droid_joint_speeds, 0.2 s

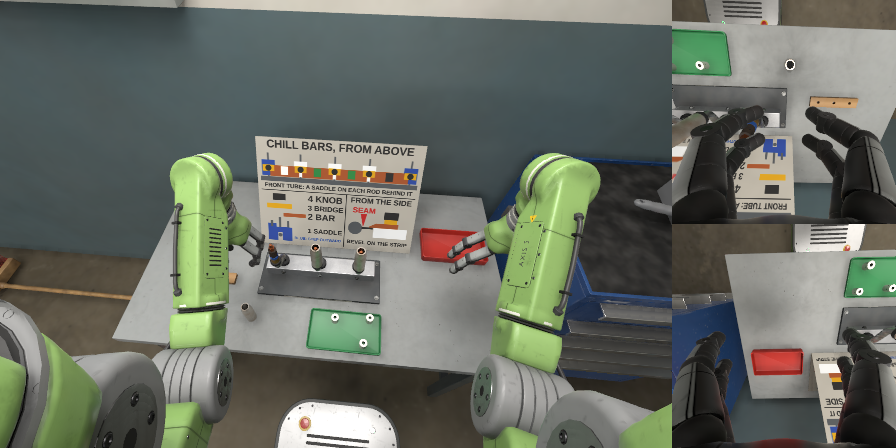R joints 15 -31 93 54 111 158 7, 439 -291 1042, 0 0 -100, 0 100 0, 126, tips 18 -74 147, 18 74 147, -18 74 147, -18 -74 147. L joints 10 -31 82 63 116 153 17, 436 258 1003, 0 0 -100, -1 100 0, 46, tips 18 31 146, 18 -31 146, -18 -31 146, -18 31 147. Torso joints 796. Base. Head 5 55. Camera 104 6 1632, 57 5 -82, 9 -100 0

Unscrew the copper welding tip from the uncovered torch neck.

[0.00, -0.01, 0.01, 0.01, 0.00, 0.00, 0.00, 0.00, 0.000, 0.000, 0.000, 0.000, 0.000, 0.000, 0.000, 0.000, 0.000, 0.000, 0.000, 0.000, -0.12, 0.31, 0.17, -0.40, -0.17, 0.20, -0.05, 0.64, 0.000, 0.000, 0.000, 0.000, 0.000, 0.000, 0.000, 0.000, 0.000, 0.000, 0.000, 0.000, 0.000, 0.000, 0.000, 0.00, 0.00, 0.00]
